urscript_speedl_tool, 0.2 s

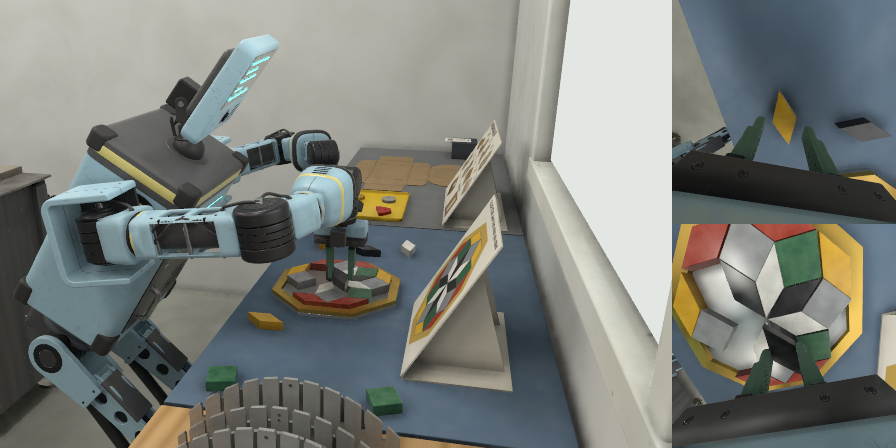R 16 549 1273, 0 100 0, 98 0 -20, 33. L -32 562 1612, 0 100 0, 84 0 -54, 52. Base. Camera 1464, 0 32 95, 100 -1 0

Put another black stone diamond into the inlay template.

speedl(in_tool([0.001, 0.005, 0.007, 0.00, 0.00, 0.00]), a=5) # right
rq_move(200) # right
speedl(in_tool([0.003, 0.002, 0.016, 0.00, 0.00, -0.04]), a=5) # left
rq_move(133) # left
set_base([0.000, 0.000, 0.00])
